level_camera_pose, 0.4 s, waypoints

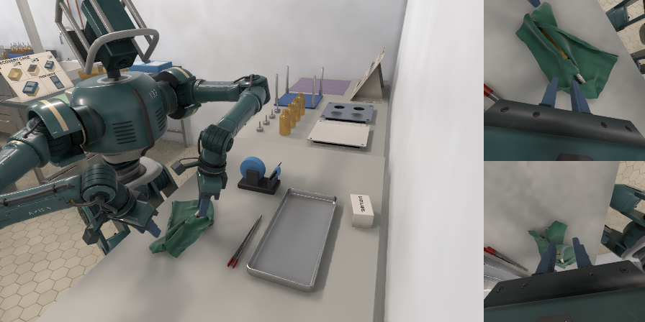R -251 498 586, 18 90 40, -91 0 41, 32. L -131 502 671, -28 96 3, -19 -8 98, 25. Base. Camera 1440, -2 48 88, 100 5 0
R437625397518590540409500541032 L467625418472596503481492598025 B500500500

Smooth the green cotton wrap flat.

R438624405516592536409500541032 L470625417465593508509495599028
